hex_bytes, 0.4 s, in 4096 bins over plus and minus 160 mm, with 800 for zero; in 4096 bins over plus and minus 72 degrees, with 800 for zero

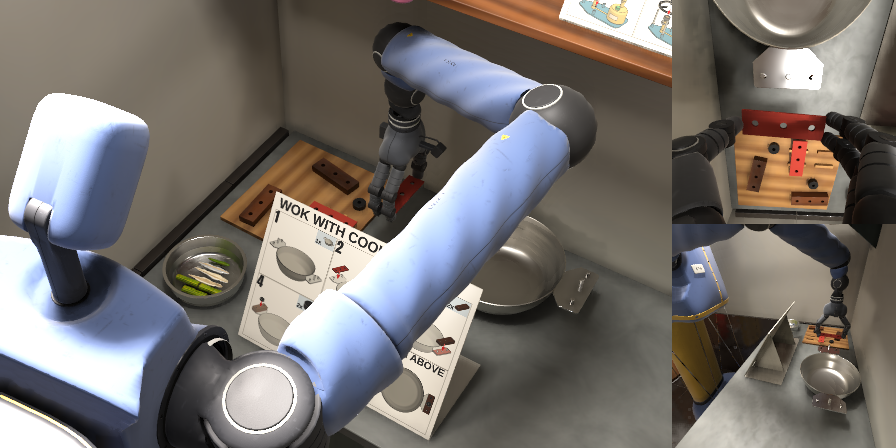R 109 1410 1408, 0 100 0, -55 0 -83, 106, tips 0 -66 177, 15 63 178, -15 63 178. Base. Camera 1549, -1 73 68, 100 1 0

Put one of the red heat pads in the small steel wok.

94A806811800800800667800800800800800800800800800800800800
